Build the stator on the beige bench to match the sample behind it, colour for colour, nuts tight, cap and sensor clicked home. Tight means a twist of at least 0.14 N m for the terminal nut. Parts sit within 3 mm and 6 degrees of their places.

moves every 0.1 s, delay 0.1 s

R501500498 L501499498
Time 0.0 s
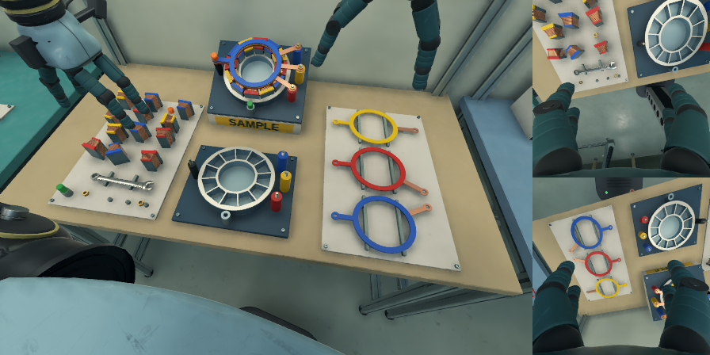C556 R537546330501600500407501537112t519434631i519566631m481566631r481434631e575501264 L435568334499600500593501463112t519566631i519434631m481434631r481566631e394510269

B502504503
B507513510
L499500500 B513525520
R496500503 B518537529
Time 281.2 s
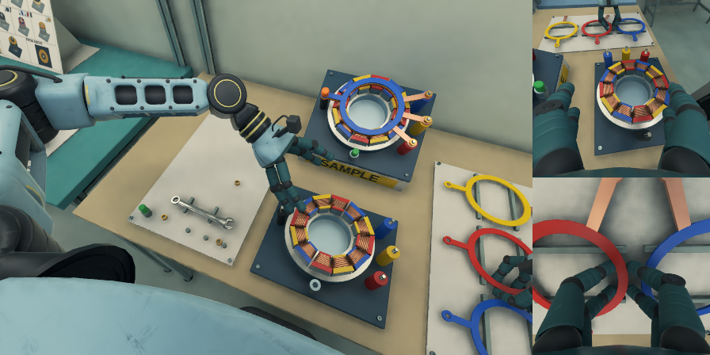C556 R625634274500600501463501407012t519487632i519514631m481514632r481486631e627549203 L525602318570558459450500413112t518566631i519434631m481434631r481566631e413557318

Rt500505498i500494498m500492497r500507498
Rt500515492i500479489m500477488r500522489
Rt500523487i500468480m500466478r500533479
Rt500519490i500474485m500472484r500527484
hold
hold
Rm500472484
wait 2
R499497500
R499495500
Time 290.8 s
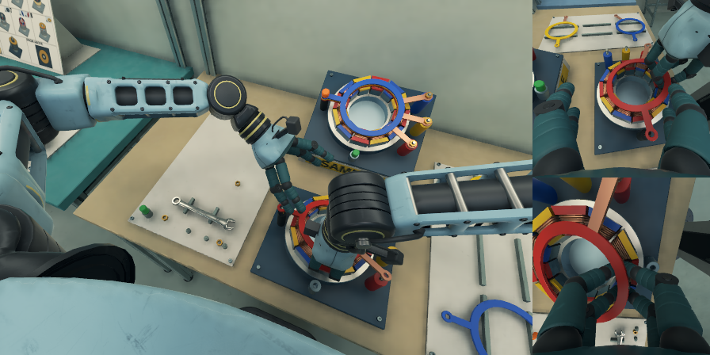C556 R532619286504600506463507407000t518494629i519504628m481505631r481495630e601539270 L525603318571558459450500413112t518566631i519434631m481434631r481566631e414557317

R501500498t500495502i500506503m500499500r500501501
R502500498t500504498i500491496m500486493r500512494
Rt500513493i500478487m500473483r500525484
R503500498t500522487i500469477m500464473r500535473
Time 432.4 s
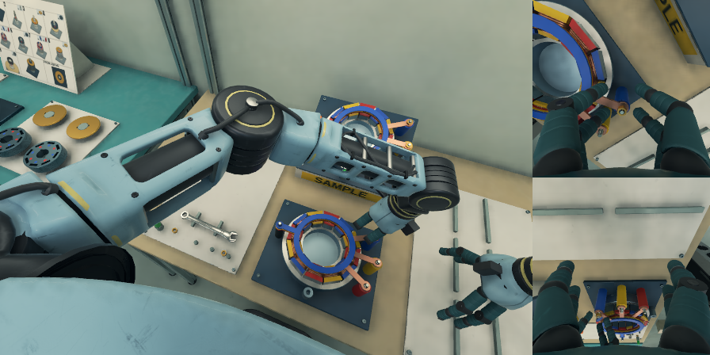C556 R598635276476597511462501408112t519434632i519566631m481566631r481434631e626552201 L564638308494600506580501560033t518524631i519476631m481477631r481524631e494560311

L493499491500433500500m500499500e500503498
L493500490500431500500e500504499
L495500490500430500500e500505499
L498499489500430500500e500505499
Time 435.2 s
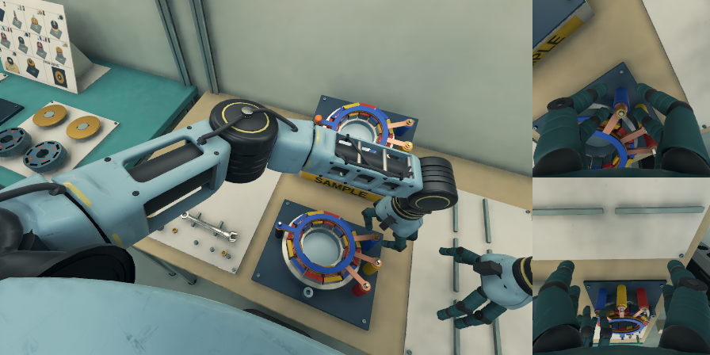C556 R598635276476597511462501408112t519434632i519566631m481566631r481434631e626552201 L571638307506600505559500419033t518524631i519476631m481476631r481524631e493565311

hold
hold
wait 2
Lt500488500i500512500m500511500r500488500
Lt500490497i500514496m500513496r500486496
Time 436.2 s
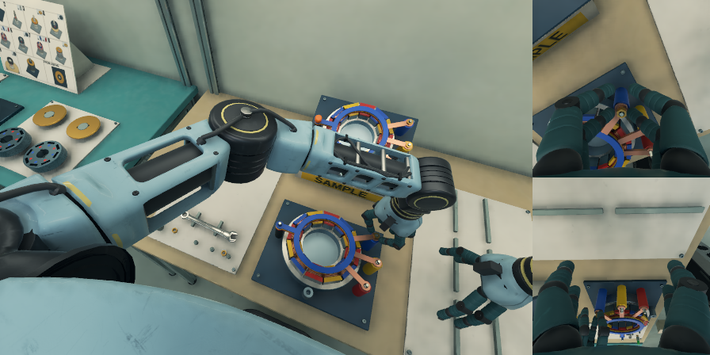C556 R598635276476597511462501408112t519434632i519566631m481566631r481434631e626552201 L571639307506600505561500421014t518515631i519485631m481484630r481515631e493565311

Lt500495498i500507497m500507498r500492497
Lt500483492i500524487m500524488r500473487
Lt500500501i500500501m500501501r500497501
Lt500497499i500506498m500510496r500490496
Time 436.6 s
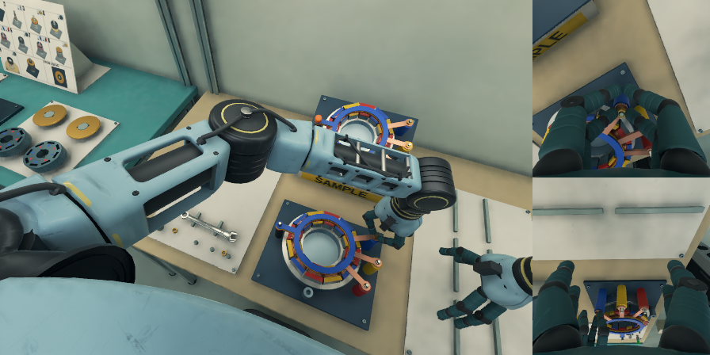C556 R598635276476597511462501408112t519434632i519566631m481566631r481434631e625552201 L571639307506600505561500421000t518508629i519494628m481488631r481513631e493565311

Lt500506503i500493504m500499501r500500501
hold
hold
L499499499500505500500
L499499498500510500500r500498500
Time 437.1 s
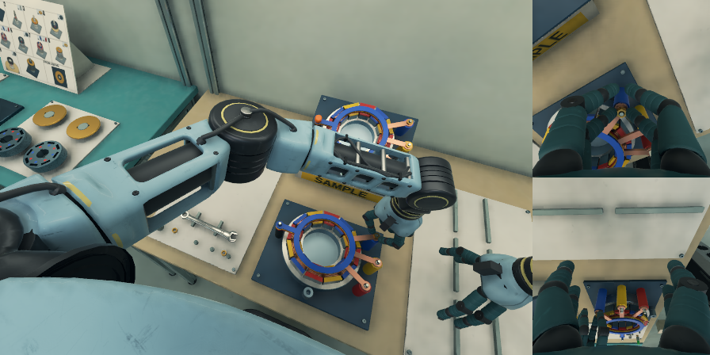C556 R598635276476597511462501408112t519434632i519566631m481566631r481434631e626552201 L571639307506600505561500421008t518512631i519489631m481487631r481514631e493565311

L500499497500517500500i500499500r500497500
L500499496500522500500
L500499496500526500500m500501500r500497499e502497498
L500500495500527500500e502497499
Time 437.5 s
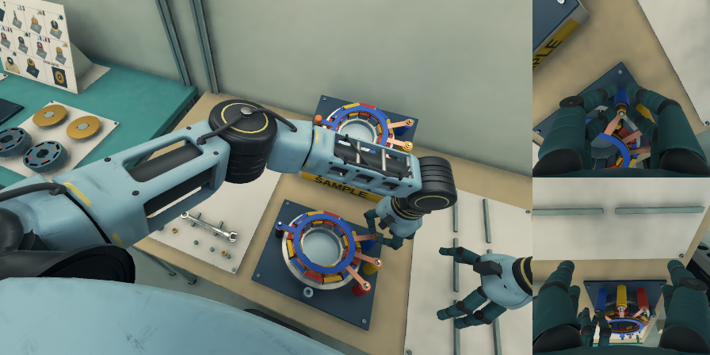C556 R598635276476597511462501408112t519434632i519566631m481566631r481434631e626552201 L572638307507600504546501411009t518513631i519488631m481487631r481514632e493565311

L500500495500528500500r500496499
L499500495500528500500m500502500r500496499
L499499495500528500500
L499499496500527500500
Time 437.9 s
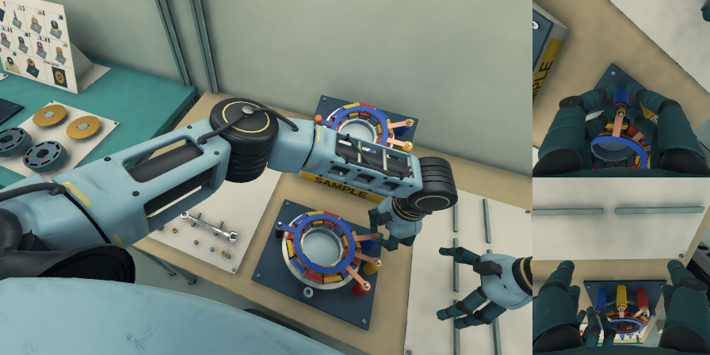C556 R598635276476597511462501408112t519434632i519566631m481566631r481434631e625552201 L572638305507600502518501402009t518513631i519488631m481486632r481513632e493565311

L498499496500527500500m500503499r500497498
L498499495500527499500
L498499495500528499500m500503499r500496498
L498499495500528500500m500503499
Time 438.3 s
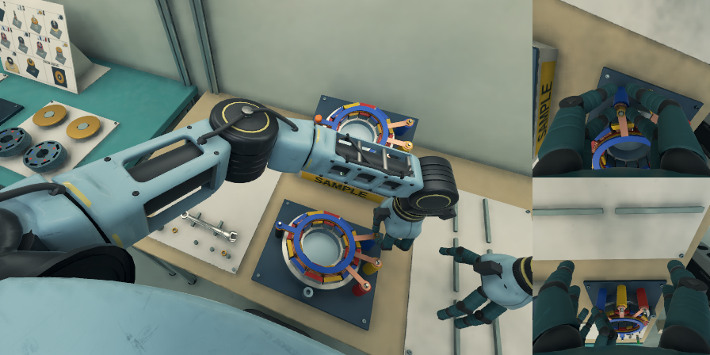C556 R598635276476597511462501408112t519434632i519566631m481566631r481434631e625552201 L572638304508600500488501401009t518513631i519488631m481486632r481513631e493565311

L497499495500528500500e502498498
L497500495500527500500m500504499e502497498
L497500495500527500500m500504498
L496500496500527500500
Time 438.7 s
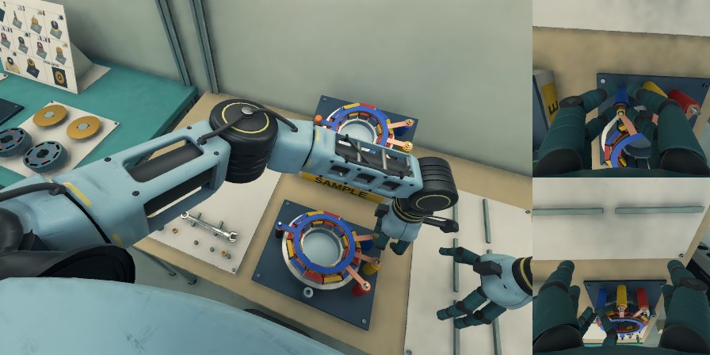C556 R598635276476597511462501408112t519434632i519566631m481566631r481434631e626552201 L572639302507600497459501409009t518513631i519488631m481486632r481513631e493565311

L496500496500527500500
L496500496500527500500
L496499496500527500500r500495498
L495499496500528500500m500505499
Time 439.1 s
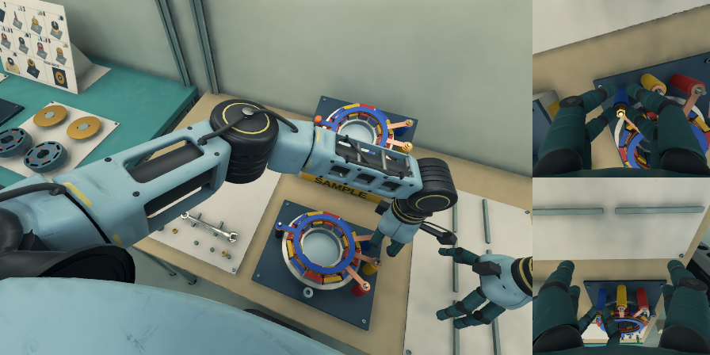C556 R598635276476597511462501408112t519434632i519566631m481566631r481434631e626552201 L571639301506600495435501424009t518513631i519488631m481487631r481513631e493565311

L495499496500528500500
L494499497500528500500
L494499498500527500500m500505498
L494499499500527500500
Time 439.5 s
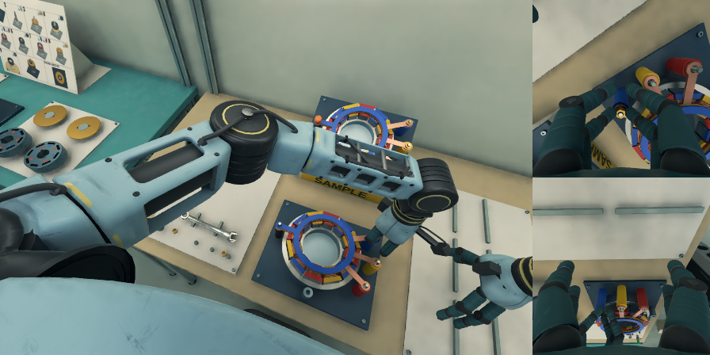C556 R598635276476597511462501408112t519434632i519566631m481566631r481434631e625552202 L570639300505600494417501444009t518513631i519488631m481486632r481513631e493566311

L493499500500527500500m500506498e502497499
L493499501500528500500e502497499
L493500502500528500500m500506498e502497499
L493500504501528500500
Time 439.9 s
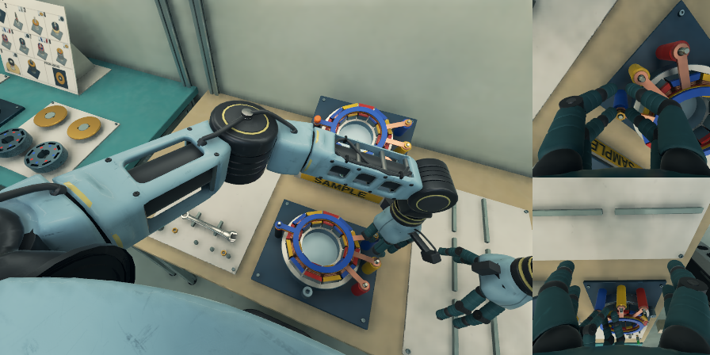C556 R597636276476597511462501408112t519434632i519566631m481566631r481434631e625553203 L569639299503600492403501474009t518513631i519488631m481487631r481513631e492566311

L493500505501527500500
L493500506501527500500
L493500508501527500500m500502499r500495499
L494499509502528500500m500501499
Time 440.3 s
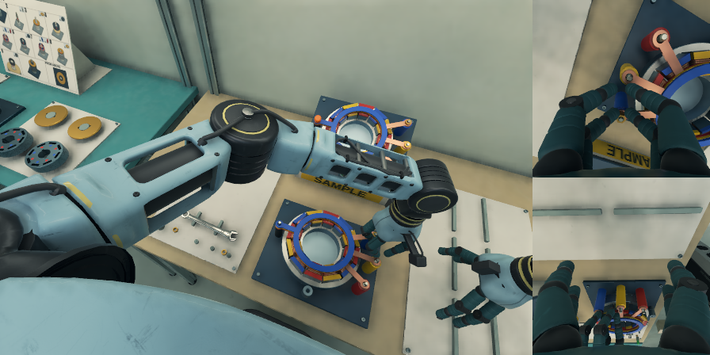C556 R598635277476597511462501408112t519434632i519566631m481566631r481434631e626553204 L568639298501600491400501504009t518513631i519488631m481491630r481512631e493566312

L494500510502528500500m500499500
L495501511502528500500m500497501r500498499
L495501506501528500500r500499499
L496501504501528500500
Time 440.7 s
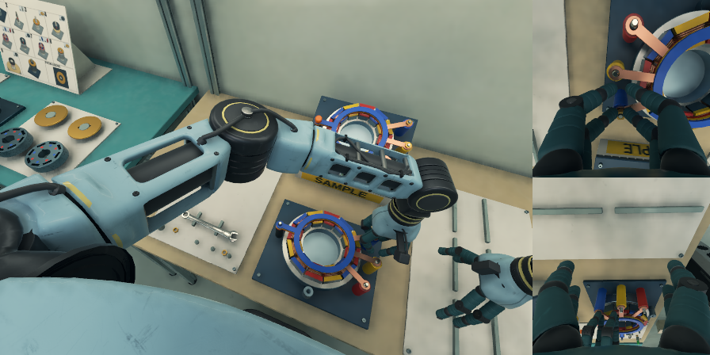C556 R598635276476597511462501408112t519434632i519566631m481566631r481434631e626553202 L566639299498600492406501533009t518513631i519488631m481487631r481511631e493565311

L496501504500527500500r500499500e503497499
L496501504500527500500
L496501504500527500500
L496501504500527500500r500499500
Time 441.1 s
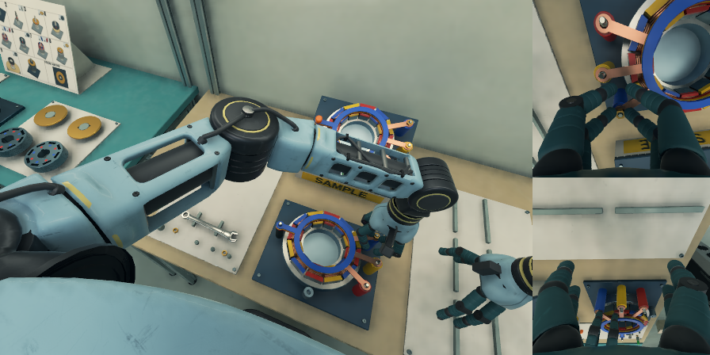C556 R598635276476597511462501408112t519434632i519566631m481566631r481434631e626553202 L565639300496600493417501556009t518513631i519488631m481486631r481512631e494564311

L496500503500528500500
L497500503500528500500m500503500
L497500503500528500500
L496500503501527500500
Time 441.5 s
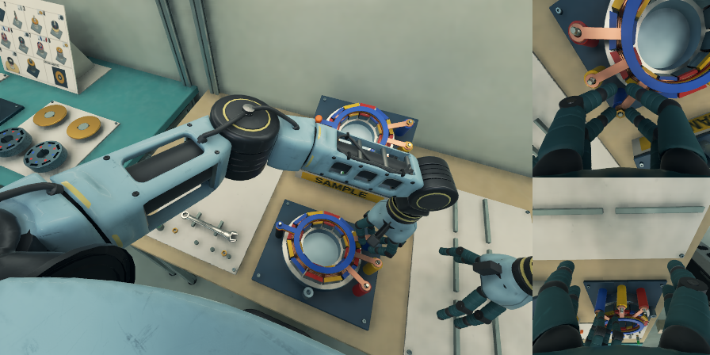C556 R598635276476597511462501408112t519434632i519566631m481566631r481434631e626552201 L564639301494600494441501581009t518513631i519488631m481486631r481513631e493564311

L496500503501527500500m500503499
L496500503500527500500e503496498
L497500503500527500500e503496498
L498499503500528500500m500504498r500497499
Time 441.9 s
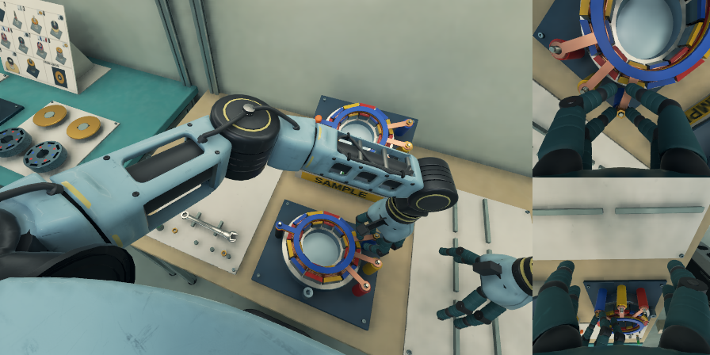C556 R598635276476597511462501408112t519434632i519566631m481566631r481434631e626552201 L563639302493600496463501593009t518513631i519488631m481487632r481513631e493563311

L498499504500528500500
L499499504500528500500
L499499504500527500500
L499499503500527500500
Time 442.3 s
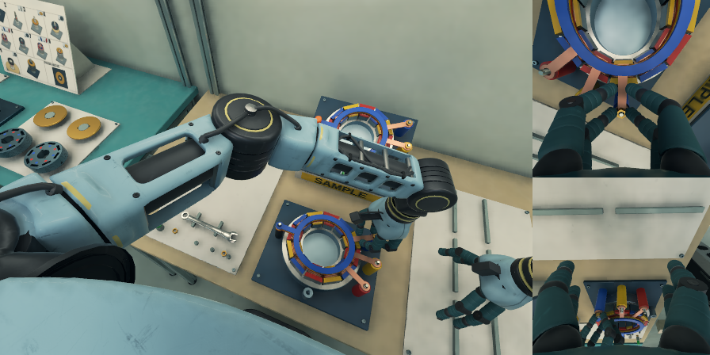C556 R598636276476597511462501408112t519434632i519566631m481566631r481434631e626553201 L563639303492600498493501600009t518513631i519488631m481487631r481513631e494563311

L499499503500527500500r500496499
L499499503501527500500
L500499503501528500500
L500499503500528499500
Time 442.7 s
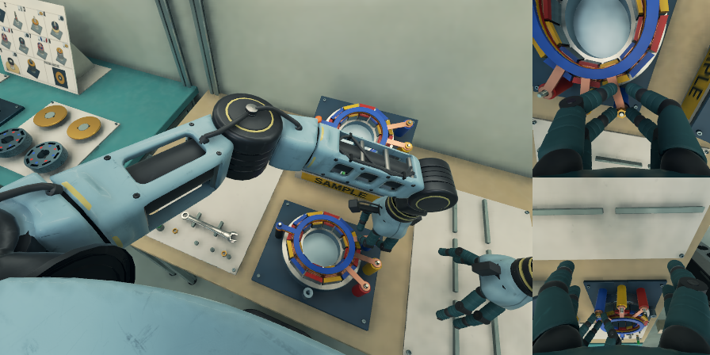C556 R598636276476597511462501408112t519434632i519566631m481566631r481434631e626553201 L563639305492600501525501597009t518513631i519488631m481487631r481513631e494563310

L500499503500528500500e501496500
L500499503500527500500r500495499e501496500
L500499503500527500500r500495498e502496500
L501499502500527500500
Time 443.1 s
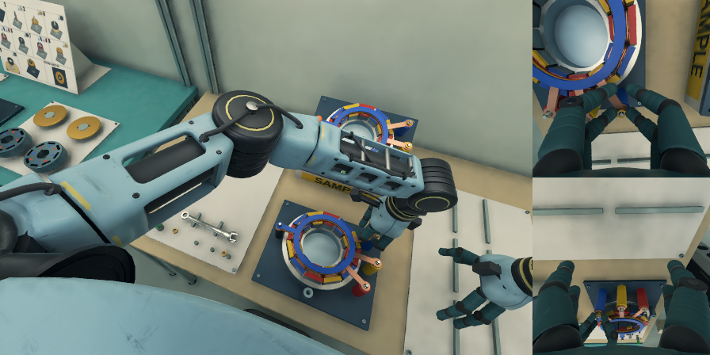C556 R598635276476597511462501408112t519434632i519566631m481566631r481434631e626552201 L563639306492600504553501585009t518513631i519488631m481487631r481514632e494561311

L501499502500528500500
L502499502500528500500r500494498
L502499502500528499500
L501499503500527499500
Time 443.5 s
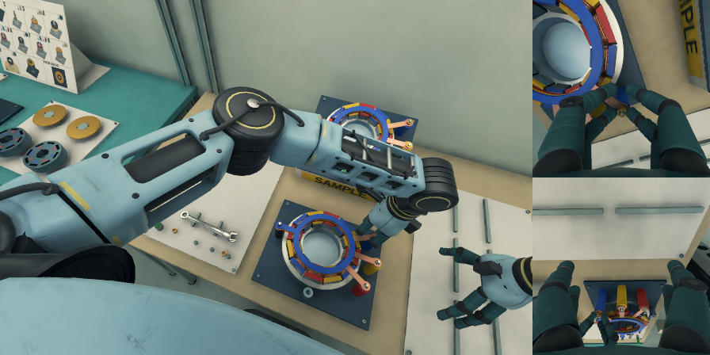C556 R598635276476597511462501408112t519434632i519566631m481566631r481434631e625552201 L564639307494600505576501566009t518513631i519488631m481487631r481514632e494561311

L500499503500527499500
L500500504500527500500m500505499
L500500505501528500500m500506498r500493497
L500500506501527500500
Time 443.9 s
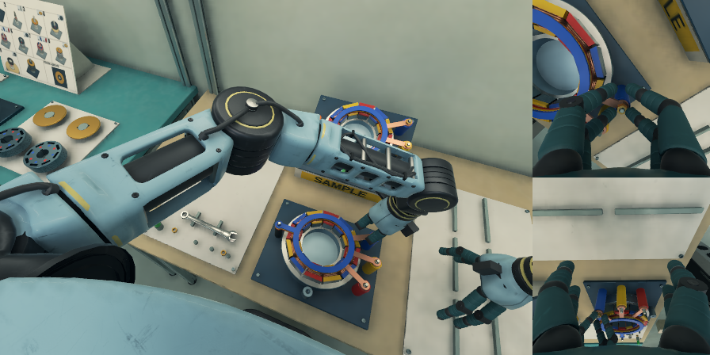C556 R597635276476597511462501408112t519434632i519566631m481566631r481434631e625552202 L565639308496600506591501541009t518513631i519488631m481486631r481513631e494561311

L500500507501523500500e502497499
L499500507501517500500m500506498
L498500508501510500500
Lm500507498
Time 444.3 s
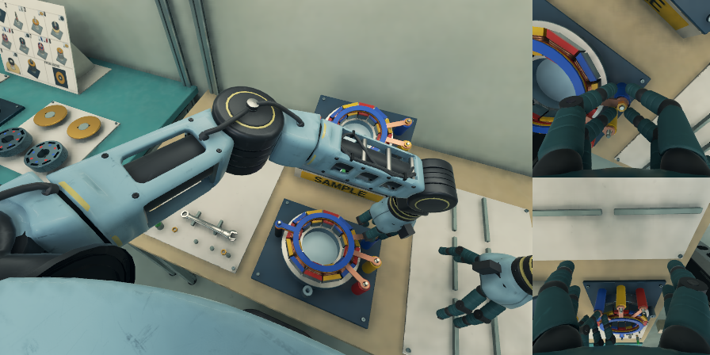C556 R597635277476597511462501408112t519434632i519566631m481566631r481434631e625553203 L566639308498600507598501518009t518513631i519488631m481486631r481511630e494560312

Lr500496499
hold
hold
L496500509502492500500t500506500i500494500m500500498r500503500
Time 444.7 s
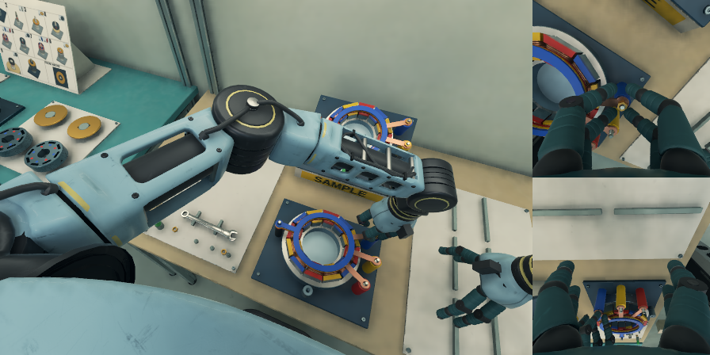C556 R597635277476597511462501408112t519434632i519566631m481566631r481434631e625553203 L566639308498600506599501515009t518513631i519488631m481487631r481511630e494560312

L495499508502485500500t500511500i500488500m500493498r500511500
L494499508502478500500i500489500m500491498r500513500
L493498507501475501500m500489499r500512500
L494498501500474500500m500492501r500506501
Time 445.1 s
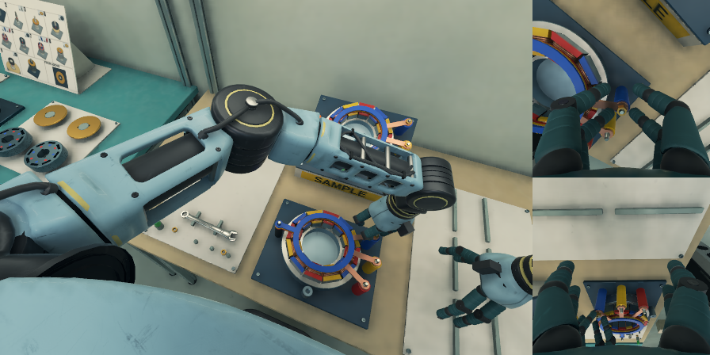C556 R597635276476597511462501408112t519434632i519566631m481566631r481434631e625552202 L565638309497600507594501533030t518523631i519477631m481480630r481522631e494560311

L495498496500474500500
L496497494501474500500
L496498495501474500500m500500501
L496498497500475500500e502498498
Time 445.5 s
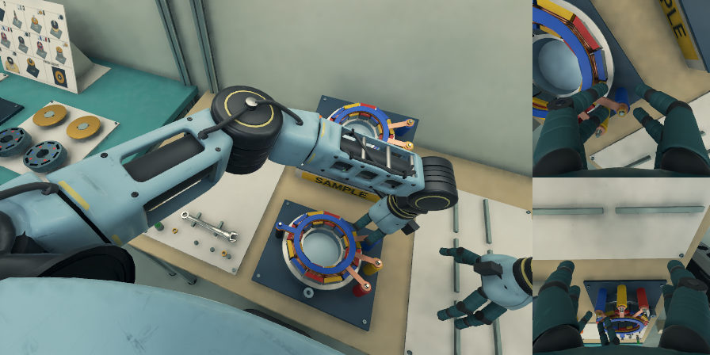C556 R598635276476597511462501408112t519434632i519566631m481566631r481434631e625552201 L564638308495600506581500558032t518524631i519476631m481475631r481525631e494561311

L496498498500476500500
L496498499500482500500
L497498498
hold
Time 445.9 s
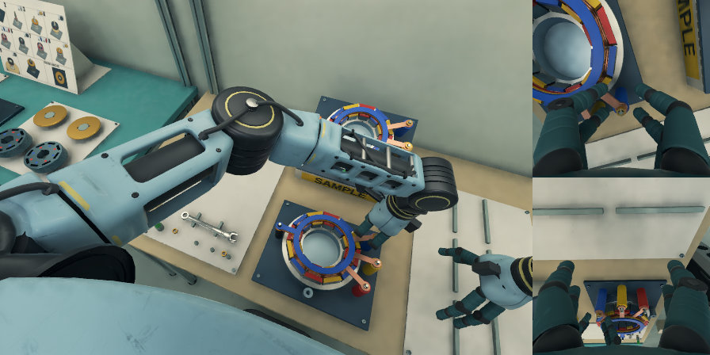C556 R598636276476597511462501408112t519434632i519566631m481566631r481434631e626553201 L564638307494600505567500574032t518524631i519476631m481476631r481525631e494561311

hold
hold
hold
L498499499500496500500
L498499499500490500500
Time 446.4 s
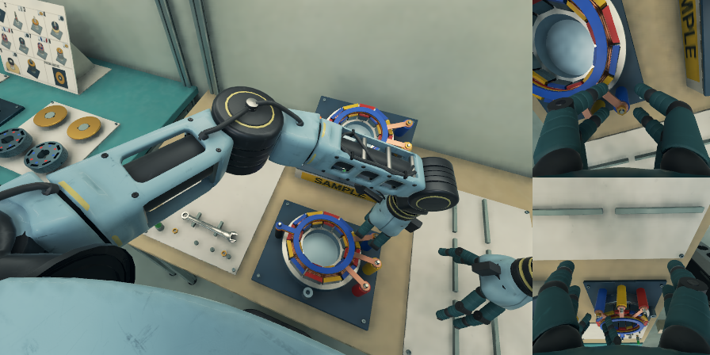C556 R598636276476597511462501408112t519434632i519566631m481566631r481434631e626553202 L564638307494600505566501575032t518524631i519476631m481476631r481525631e494561311

L497498497500481500500
L496498496500472500500
L496499494500461500500
L496500492500452500500e501503499
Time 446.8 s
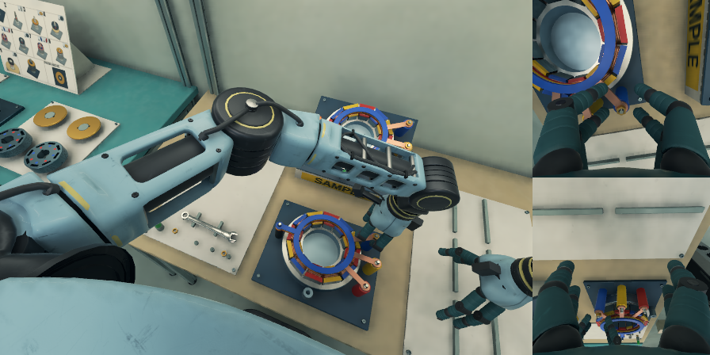C556 R598636276476597511462501408112t519434632i519566631m481566631r481434631e626553201 L563638306492600504549501587032t518524631i519476631m481476631r481525631e494561311

L497500491500442500500e501503499
L498500489500435500500e500503499
L500500489500430500500e500504499
L501500489500428500500e499505499
